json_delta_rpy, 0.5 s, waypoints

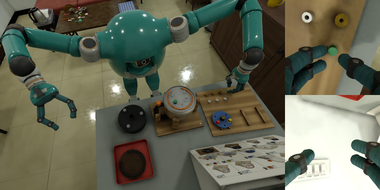R 478 -323 322, 75 39 -54, -46 89 0, 50, tips 0 -34 146, 12 33 147, -12 33 147. L 359 475 52, -1 0 -100, -99 -11 1, 15, tips 0 16 145, 12 -16 147, -12 -16 147. Base. Camera 745 -34 784, -54 1 -84, 19 97 -11

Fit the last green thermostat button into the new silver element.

{"right": {"position": {"x": 0.2, "y": 0.2, "z": -0.2}, "grip": 0.39, "thumb": {"thumb_x": 0.0, "thumb_y": -0.1, "thumb_z": 0.0}, "index": {"index_x": 0.0, "index_y": -0.1, "index_z": 0.4}, "middle": {"middle_x": 0.0, "middle_y": -0.3, "middle_z": -0.1}}, "left": {"position": {"x": -4.0, "y": 0.2, "z": -26.0}, "rotation": {"roll": -0.7, "pitch": 0.1, "yaw": -0.5}, "thumb": {"thumb_x": 0.0, "thumb_y": 0.1, "thumb_z": 0.0}, "index": {"index_x": 0.0, "index_y": 0.1, "index_z": 0.0}, "middle": {"middle_x": 0.0, "middle_y": 0.8, "middle_z": -0.7}}}
